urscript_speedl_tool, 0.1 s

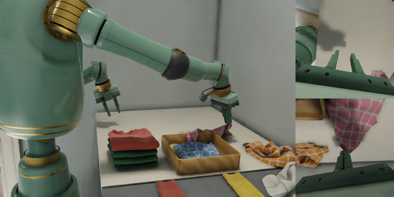R 328 341 1037, 27 95 12, -44 1 90, 2. L -154 352 1184, 29 94 17, 93 -32 20, 36. Base. Camera 1222, 0 24 97, 100 -1 0

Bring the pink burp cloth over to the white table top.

speedl(in_tool([0.012, 0.037, -0.188, -0.03, -0.02, -0.44]), a=5) # right
rq_move(255) # right
speedl(in_tool([0.000, 0.000, 0.000, 0.00, 0.00, 0.00]), a=5) # left
rq_move(171) # left
set_base([0.000, 0.000, 0.00])
